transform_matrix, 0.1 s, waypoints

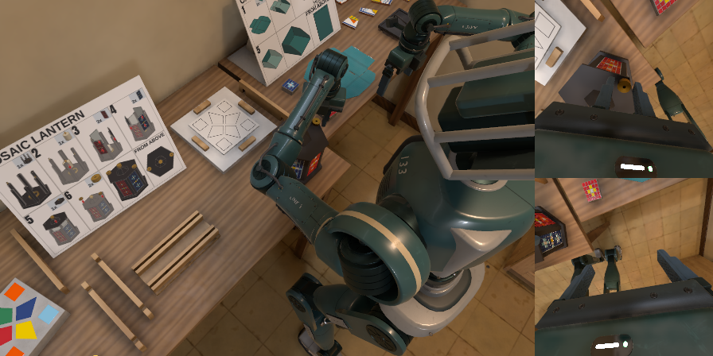R 343 -293 233, 0 0 -100, 0 -100 0, 110. L 422 -82 151, 1 0 -100, -77 -64 -1, 33. Base. Camera 18 544 1039, 34 -38 -86, -67 -74 6
right matrix: 1.000 0.000 0.000 0.343 0.000 -1.000 0.000 -0.293 0.000 0.000 -1.000 0.233; gripper: 0.110
left matrix: 0.638 -0.770 0.012 0.422 -0.770 -0.638 0.005 -0.082 0.004 -0.012 -1.000 0.151; gripper: 0.033
base: 0.000 0.000 0.000

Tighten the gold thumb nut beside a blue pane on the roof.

right matrix: 1.000 0.000 0.000 0.342 0.000 -1.000 0.000 -0.293 0.000 0.000 -1.000 0.233
left matrix: 0.637 -0.771 0.012 0.422 -0.771 -0.637 0.005 -0.083 0.004 -0.012 -1.000 0.152; gripper: 0.027
